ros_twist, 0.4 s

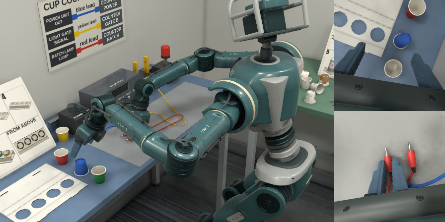R 464 230 15, 11 31 -95, 94 -33 0, 11. L 416 535 153, 49 8 -87, 16 -99 0, 80. Base. Camera -502 1324 940, 51 -71 -49, -82 -58 -2

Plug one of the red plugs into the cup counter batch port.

right_twist: {linear: {x: -0.021, y: 0.014, z: 0.070}, angular: {x: 0.00, y: 0.00, z: -0.04}}
right_gripper: {position: 0.000}
left_twist: {linear: {x: 0.000, y: 0.000, z: 0.000}, angular: {x: 0.00, y: 0.00, z: 0.00}}
left_gripper: {position: 0.080}
cmd_vel: {linear: {x: 0.000, y: 0.000}, angular: {z: 0.000}}
